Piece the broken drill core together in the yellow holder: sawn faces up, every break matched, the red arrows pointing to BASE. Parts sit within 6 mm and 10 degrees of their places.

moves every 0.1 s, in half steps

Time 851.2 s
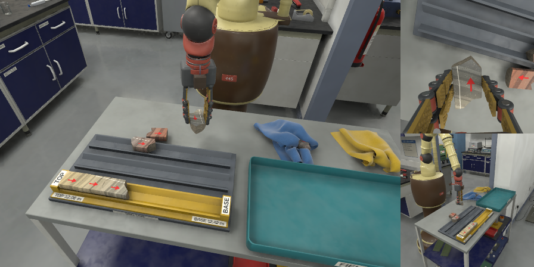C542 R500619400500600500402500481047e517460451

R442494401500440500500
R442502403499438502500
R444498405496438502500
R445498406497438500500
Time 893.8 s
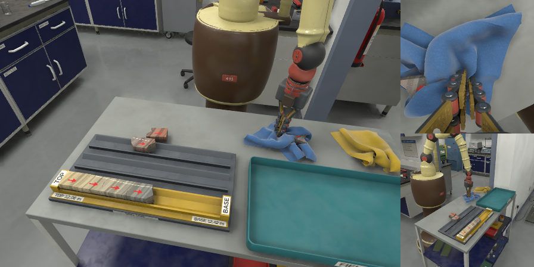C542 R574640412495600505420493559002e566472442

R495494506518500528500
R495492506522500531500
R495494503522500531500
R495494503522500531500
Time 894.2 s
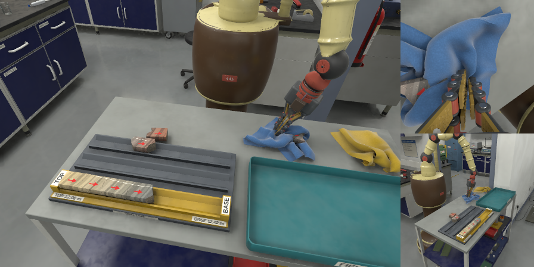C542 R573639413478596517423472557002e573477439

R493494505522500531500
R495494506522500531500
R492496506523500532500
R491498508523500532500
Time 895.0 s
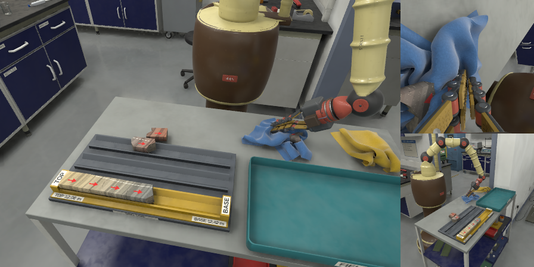C542 R571638415441567545446426540002e587500430

R484502513517498524500
R487502513513500519500
hold
R493502505503500505500
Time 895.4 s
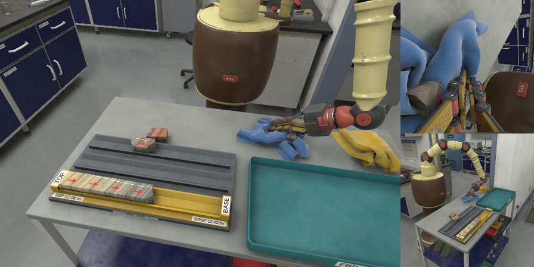C542 R569638416434556550455417534002e589508428

hold
hold
hold
R497502503
hold
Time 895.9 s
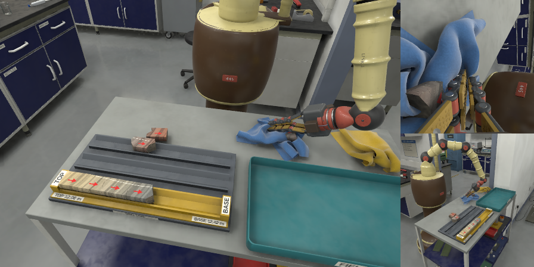C542 R569638416434556550456417533002e589508428

hold
R496502505497500495500
R493502505490500487500
R491500508483500476500
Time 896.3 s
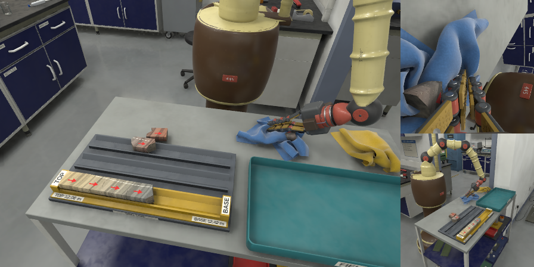C542 R569639416437562547450422537002e588505428

R488498508477500468500
R488494508474500463500
R490494510470500460500
R490492510469500459500
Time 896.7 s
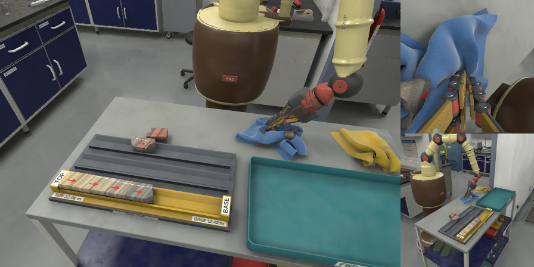C542 R567639418457584532432446550002e579487434

R490492510469500459500
R491492508470500460500
R492494506470500460500
R492494506472500462500
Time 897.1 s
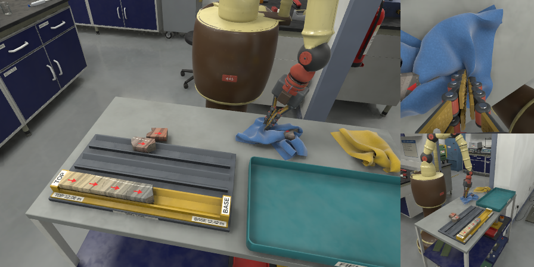C542 R565638419483598512422479558002e567472443

R492494506477500465500
R495494506483500473500
R495494503488500483500
R496496502494500492500
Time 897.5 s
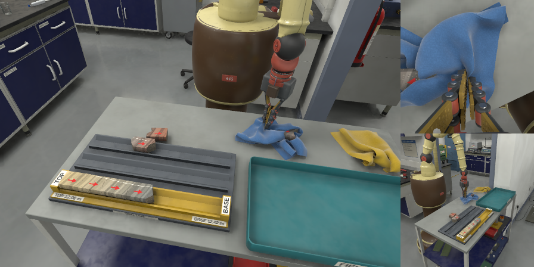C542 R564637420500600501420499560002e558467445

hold
hold
hold
hold
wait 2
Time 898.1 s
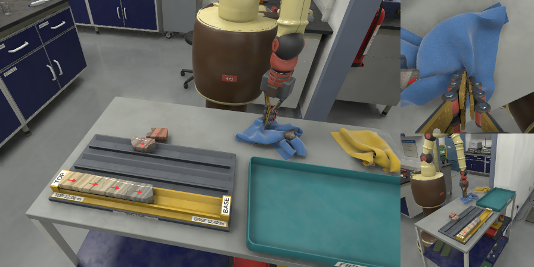C542 R564637420500600500420500560002e557467446

hold
hold
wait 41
R483498512500494500500
R467500522500484500500
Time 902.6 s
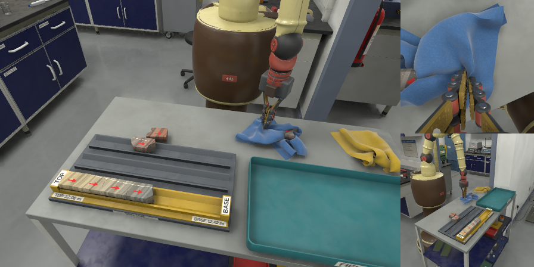C542 R562637421500600501418500557002e557467446

R452500530498478499500
R444498534498476499500
R440498536500474500500
R438498532500474503500
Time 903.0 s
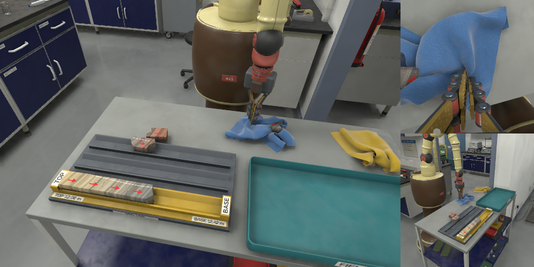C542 R552638427501600500410501544002e549466448

R433500528500478503500
R429500527500482500500
R423498522500488500500
R416496517500492500500
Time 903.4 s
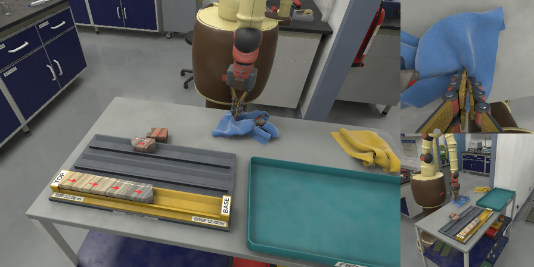C542 R535638432500600500405500531002e537465447

R415496516500494500500
R413498514500494500500
R415496513500494500500
R415496513
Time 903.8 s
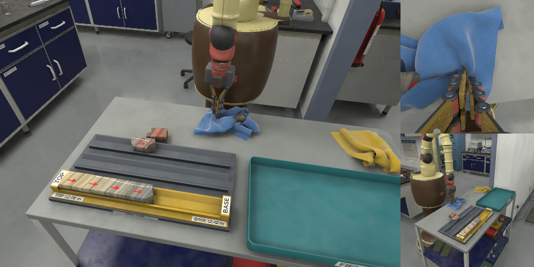C542 R518638435500600500404500527002e523465448

R415496516500496500500
R415496518500496500500
R415494516500494500500
R416494514
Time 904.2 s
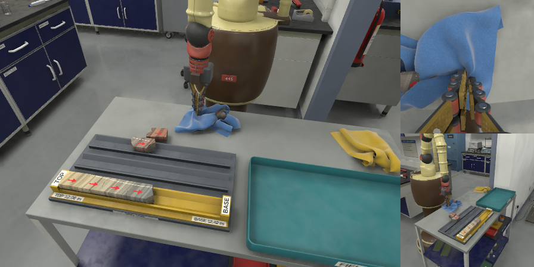C542 R502637438500600500403500524002e508465452

R417496513500496500500
R416496514500496500500
R415496513499494502500
R415496513
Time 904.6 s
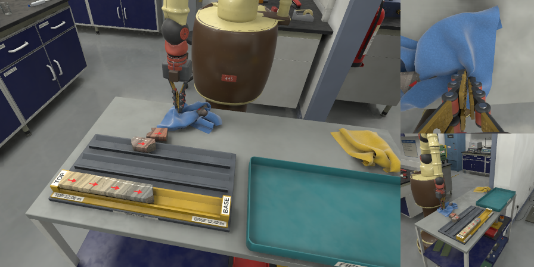C542 R482637441501600499402501521002e496465458

R416500514502496501500
R416500514502496501500
R417500513500496503500
R421498511500496503500
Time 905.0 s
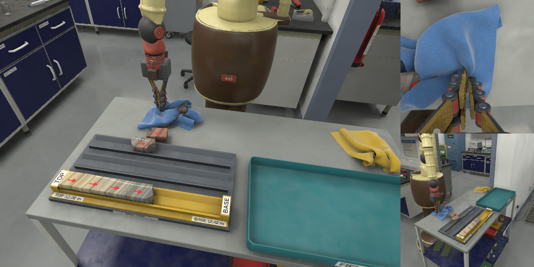C542 R465638443501600500402501518002e485467463

R426496509
R428494506
R431498503
R435500501
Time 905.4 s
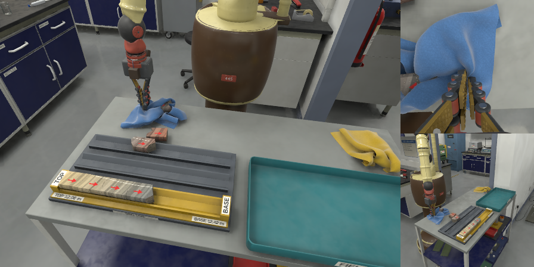C542 R449638444501600500402501517002e478470467

R436498499
R436494502
R441496503
R445498504
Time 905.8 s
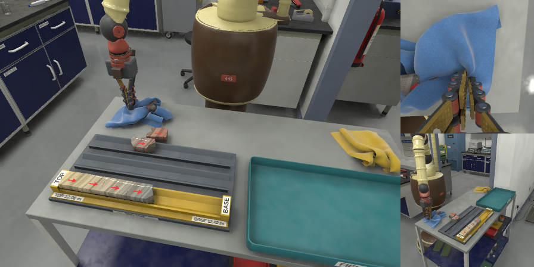C542 R436638444501600500402501517002e472473469

R449498505
R451496506
R454496506
R457496506
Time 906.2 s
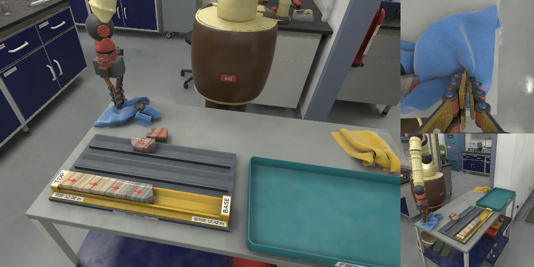C542 R425638445500600500402500517002e467475471

R462496508
R460496508
R460496508
R459498505
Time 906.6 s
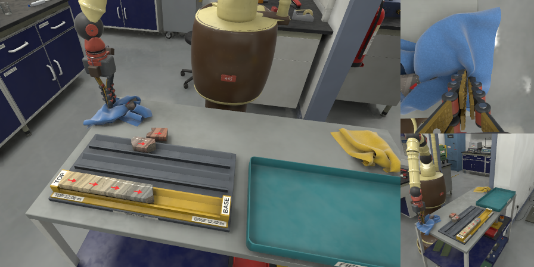C542 R417638447500600500402500517002e463478473

R459496505
R461498507
R461498507
R467498506
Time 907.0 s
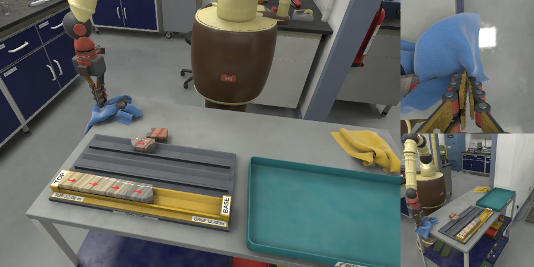C542 R409638447500600500402500517002e459481475

R481496505
hold
hold
R504498501500498500500
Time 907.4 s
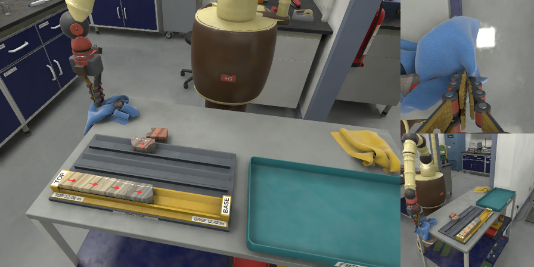C542 R406638448500600500402500517002e458481475

R502498501
hold
hold
hold
R504496501
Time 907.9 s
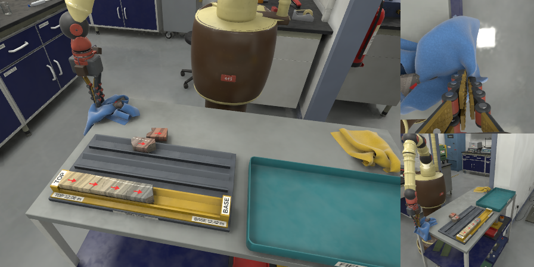C542 R406638448500600500401500517002e458482475

R507496501
hold
hold
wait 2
R502496501
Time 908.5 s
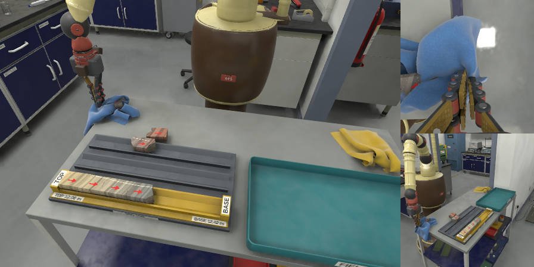C542 R407638448500600500401500517002e459481475

hold
R502498501500500503500
R500502503501500506500
R500504503501500511500
R500506503501500514500
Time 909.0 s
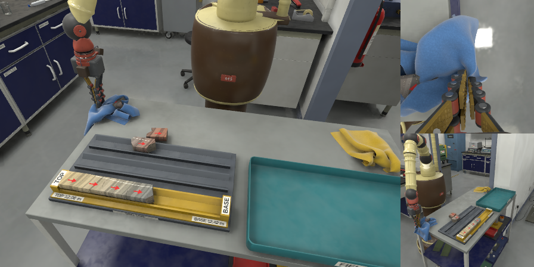C542 R406639448498600501401498517002e459481475

R500506503503500515500
R499508502503500515500
R499508502503500515500
R500508500503500513500
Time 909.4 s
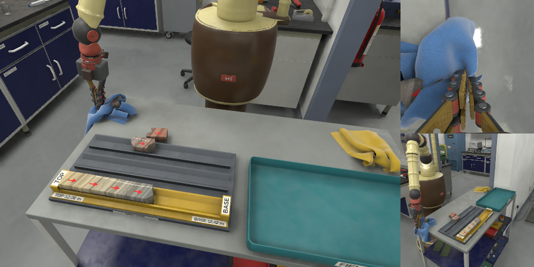C542 R406641448486599503402486517002e462482473

R502506501
R502508501500500503500
R500510503
R499510502
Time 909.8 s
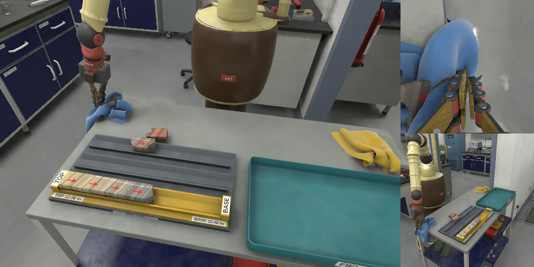C542 R406643448483599503403483517002e462484472

R499508502
R500508503
R503510503
R503512503
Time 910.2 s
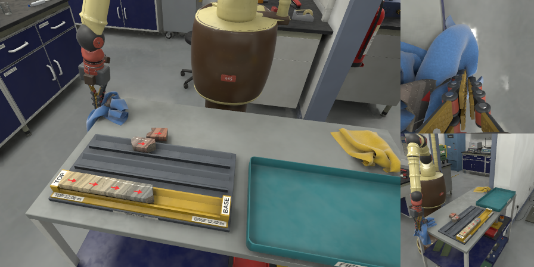C542 R405645448483599503403483517002e461485472

R502512501
R500512503
R502510501
R503512503
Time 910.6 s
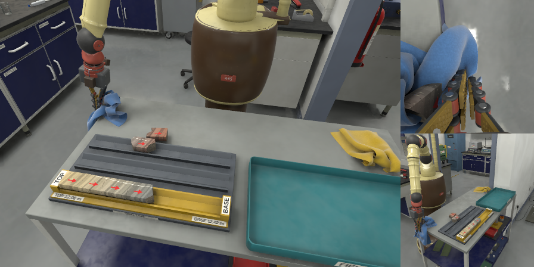C542 R405648448483599503403483517002e460487471

R503514503
R505514504
R505514504
R505518507
